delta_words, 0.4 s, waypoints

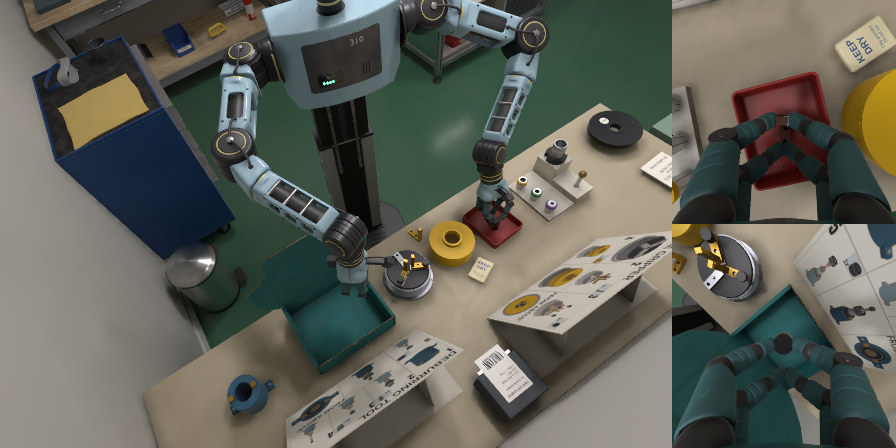R -80 886 399, 0 100 0, -11 0 -99, 14, tips 17 -15 130, 19 14 130, -19 6 127, -19 -5 127. L 326 1078 680, 17 94 -30, -93 5 -36, 7, tips 19 10 130, 19 -13 131, -19 -6 130, -19 6 130. Base. Camera 1138, -12 84 54, 99 15 0

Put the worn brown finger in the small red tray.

R right 0 tipaway 0 close 14t500514494i503477488m500487493r500513493 L right 0 open 29t500517501i500487500m500483501r500517501 B500500499
